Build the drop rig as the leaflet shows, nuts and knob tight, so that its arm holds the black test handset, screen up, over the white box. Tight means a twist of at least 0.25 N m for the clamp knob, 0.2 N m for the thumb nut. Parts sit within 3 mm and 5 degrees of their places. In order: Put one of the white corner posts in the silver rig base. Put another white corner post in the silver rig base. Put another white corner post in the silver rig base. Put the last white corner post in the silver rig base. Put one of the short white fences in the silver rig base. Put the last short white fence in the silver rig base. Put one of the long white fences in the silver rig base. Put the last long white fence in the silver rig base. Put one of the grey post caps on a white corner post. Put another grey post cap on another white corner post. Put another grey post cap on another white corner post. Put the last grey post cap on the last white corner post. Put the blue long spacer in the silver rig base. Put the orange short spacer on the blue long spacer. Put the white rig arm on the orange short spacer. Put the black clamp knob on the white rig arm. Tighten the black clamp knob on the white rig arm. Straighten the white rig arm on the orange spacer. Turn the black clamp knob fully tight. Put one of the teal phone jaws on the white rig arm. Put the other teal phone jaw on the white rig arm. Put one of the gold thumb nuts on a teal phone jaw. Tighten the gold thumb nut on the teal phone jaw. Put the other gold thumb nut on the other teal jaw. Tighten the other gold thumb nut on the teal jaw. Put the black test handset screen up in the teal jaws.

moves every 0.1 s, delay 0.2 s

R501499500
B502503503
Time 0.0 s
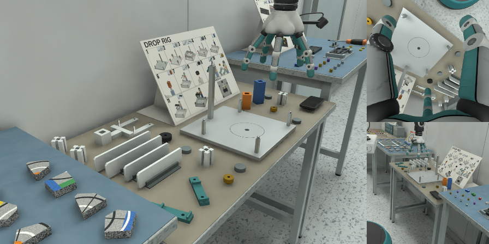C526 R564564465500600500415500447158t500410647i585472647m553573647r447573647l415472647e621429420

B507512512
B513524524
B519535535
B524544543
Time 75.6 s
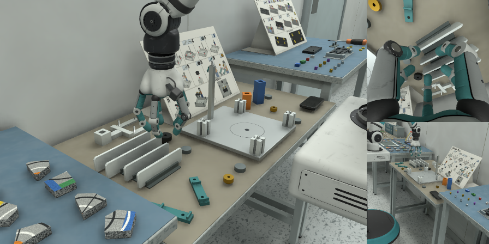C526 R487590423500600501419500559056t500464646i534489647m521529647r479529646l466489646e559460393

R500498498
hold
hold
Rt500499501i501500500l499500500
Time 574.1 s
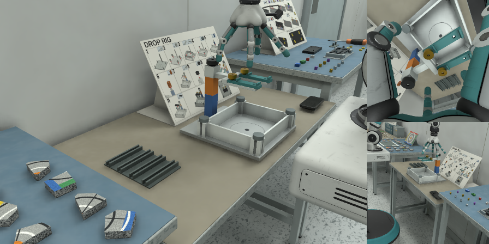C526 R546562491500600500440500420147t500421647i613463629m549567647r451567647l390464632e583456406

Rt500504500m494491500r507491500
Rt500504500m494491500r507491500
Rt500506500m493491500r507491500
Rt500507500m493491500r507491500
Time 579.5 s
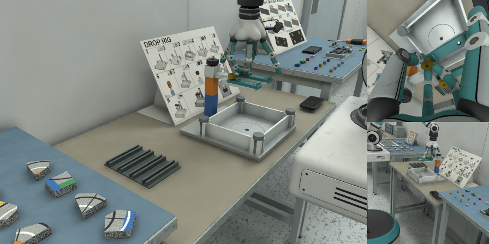C526 R547572490500600500440500420019t500482645i596469642m509514644r490515645l400467640e581458410

R500498499500504500500
R500498499500508500500
R500498500500512500500
R501499500500515500500i500500499r506486491
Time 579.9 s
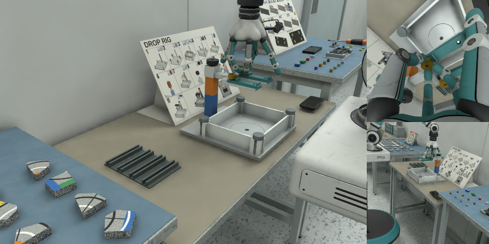C526 R547572490500600500436500423019t500482645i594469643m510513644r490515645l400467640e581458410

R501499500501516500500
R501499499501516500500
R501498499500514500500i496501502r505485492
R501498499500510501500
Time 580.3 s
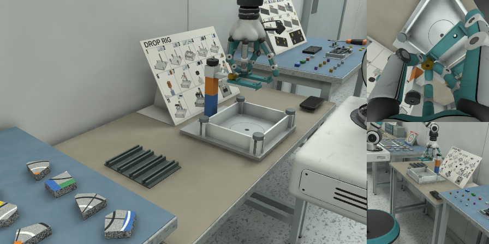C526 R546572491500600501419501441019t500482645i594470643m511512645r492515645l400467640e581458410

R501498499500505501500
Ri498501501m489490492r504485492
hold
hold
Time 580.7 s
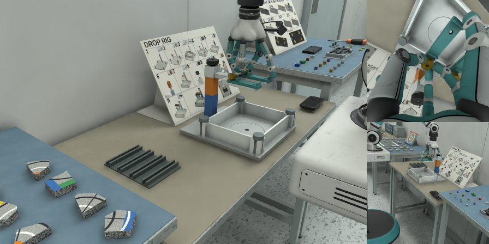C526 R546572490500600500414500449019t500482645i590471645m511512645r491515645l400467640e581457410

hold
hold
Rm489491492r504484491
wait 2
R501498500500505500500
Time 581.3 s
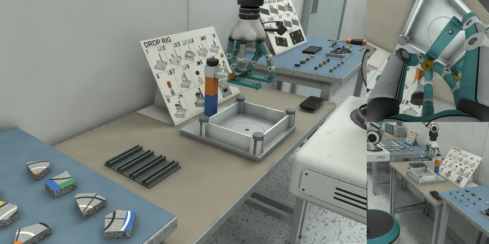C526 R547572490500600500414500448019t500482645i589471645m511512644r490515645l400467640e581457410

R501498500500509500500
R501498500500514500500
R501498500500517500500
R502498500500516500500m488491492
